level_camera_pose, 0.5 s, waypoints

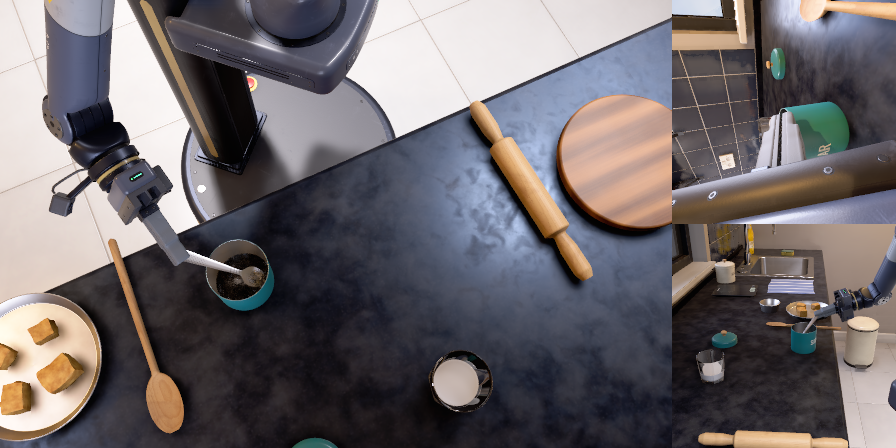R -209 795 207, 56 33 -76, -41 91 8, 1. Camera 899, 0 95 30, 100 0 0
R448699302556533424459591508001

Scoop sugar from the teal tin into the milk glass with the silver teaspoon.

R443692303561517423479598504000
